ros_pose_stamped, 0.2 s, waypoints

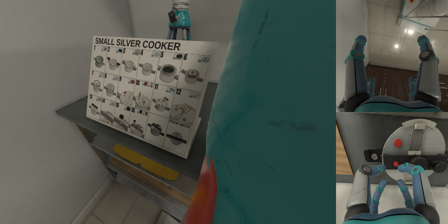R 354 -572 210, 0 0 -100, 80 -60 0, 39, tips 0 -26 123, 26 0 123, 0 26 123, -25 0 123. L 302 298 145, 0 0 -100, -50 -87 0, 126, tips 0 73 123, 73 0 123, 0 -73 123, -73 0 123. Base. Head -60 38. Camera 120 -75 297, 39 -68 -62, -87 -50 0
right_pose: {position: {x: 0.3543, y: -0.5718, z: 0.2097}, orientation: {x: -0.895, y: -0.445, z: 0.001, w: 0.001}}
right_gripper: {position: 0.0385}
right_thumb: {thumb_x: 0.0000, thumb_y: -0.0263, thumb_z: 0.1232}
right_index: {index_x: 0.0255, index_y: 0.0000, index_z: 0.1230}
right_middle: {middle_x: 0.0000, middle_y: 0.0256, middle_z: 0.1231}
right_ring: {ring_x: -0.0254, ring_y: 0.0000, ring_z: 0.1230}
left_pose: {position: {x: 0.3022, y: 0.2978, z: 0.1453}, orientation: {x: -0.966, y: 0.258, z: 0.001, w: 0.001}}
left_gripper: {position: 0.1261}
left_thumb: {thumb_x: 0.0000, thumb_y: 0.0727, thumb_z: 0.1231}
left_index: {index_x: 0.0728, index_y: 0.0000, index_z: 0.1231}
left_middle: {middle_x: 0.0000, middle_y: -0.0728, middle_z: 0.1231}
left_ring: {ring_x: -0.0728, ring_y: 0.0000, ring_z: 0.1231}
base: {forward: 0.0000, left: 0.0000, turn_left: 0.000}
head: {pan: -1.046, tilt: 0.662}

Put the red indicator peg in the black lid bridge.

right_pose: {position: {x: 0.3247, y: -0.5777, z: 0.2230}, orientation: {x: -0.895, y: -0.446, z: 0.001, w: 0.001}}
right_gripper: {position: 0.0830}
right_thumb: {thumb_x: 0.0000, thumb_y: -0.0523, thumb_z: 0.1232}
right_index: {index_x: 0.0515, index_y: 0.0000, index_z: 0.1230}
right_middle: {middle_x: 0.0000, middle_y: 0.0516, middle_z: 0.1231}
right_ring: {ring_x: -0.0524, ring_y: 0.0000, ring_z: 0.1230}
left_pose: {position: {x: 0.3017, y: 0.2979, z: 0.1455}, orientation: {x: -0.966, y: 0.258, z: 0.000, w: 0.001}}
head: {pan: -1.044, tilt: 0.663}
